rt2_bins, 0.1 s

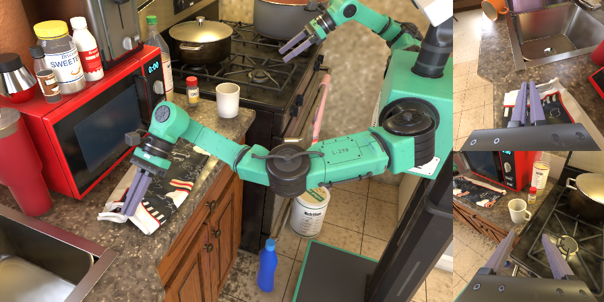R 440 -214 188, 69 34 -64, 44 -90 0, 59. L 603 466 51, 13 72 -68, 98 -18 0, 4. Camera 202 842 622, 31 -72 -62, -92 -39 0

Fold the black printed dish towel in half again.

0 128 128 128 128 128 128 67 128 130 123 128 128 128 236
